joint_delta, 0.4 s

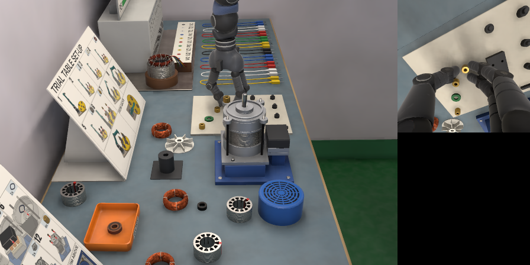R joints 113 47 -131 92 -67 16 -39, 798 -448 32, -4 0 -100, -99 15 4, 16, tips 0 -20 177, 15 18 178, -15 19 178. Torso joints 663. Base. Camera 383 782 727, 33 -78 -53, -93 -37 -3

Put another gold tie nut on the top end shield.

R492502509499496495498493t500505500i500495500m500495500 B500500500
